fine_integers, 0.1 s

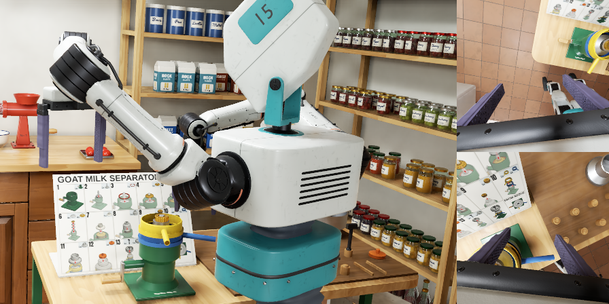R 460 -112 1019, 14 -24 -96, -79 -61 4, 96. L 426 310 1208, 0 0 -100, 0 -100 0, 128. Base. Camera -799 1010 1530, 70 -69 -20, -69 -72 8
45991,-11190,101933,26686,-12940,3420,9600,42574,31002,120766,31397,-1,3,12800,0,0,0

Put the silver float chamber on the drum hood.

45819,-16204,100442,27631,-11176,3001,9600,42576,30992,120748,31415,2,4,12800,3,1,-2
